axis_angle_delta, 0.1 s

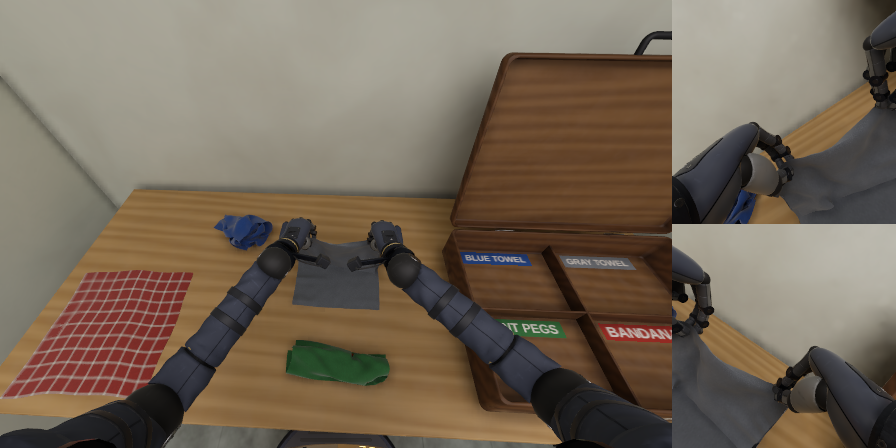R 589 -103 141, 40 11 -91, 91 3 40, 0, tips 15 41 125, 23 47 125, 7 52 126, -10 43 56, -22 42 51. L 603 75 134, 38 -16 -91, -91 11 -40, 0, tips 16 -41 123, 24 -56 125, 6 -55 124, -10 -43 56, -22 -42 51. Base. Head 0 50. Camera 127 0 770, 64 0 -77, 0 -100 0

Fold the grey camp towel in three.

right position: 2.8 -0.1 -2.0; rotation: 0.18 -0.98 0.00 0.4; thumb: 0.2 1.6 -0.5; index: -0.1 -0.5 -0.2; middle: -0.1 -0.8 -0.4; ring: 0.0 0.0 0.0; little: 0.1 0.0 0.1
left position: 2.8 -0.1 -2.0; rotation: -0.03 -1.00 -0.03 0.8; thumb: 0.0 -0.7 -0.2; index: -0.2 0.4 -0.1; middle: 0.0 0.3 -0.1; ring: 0.0 0.1 0.1; little: 0.0 0.0 0.0
base: 0.0 0.0 0.0
head: 0.0 0.2
